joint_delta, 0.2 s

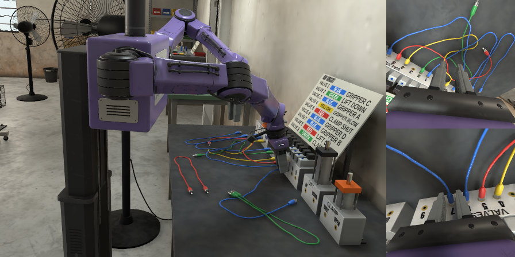R joints 91 -15 56 55 -67 -64 82, 553 127 43, 27 5 -96, -16 99 0, 25. L joints 162 63 7 134 -63 -75 108, 378 309 163, 6 4 -100, -61 80 0, 23. Torso joints 832. Base. Camera 305 -1079 541, -6 95 -30, 100 8 5

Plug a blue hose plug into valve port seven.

R497499502492504497494498 L497499502498500501499500 B500500500
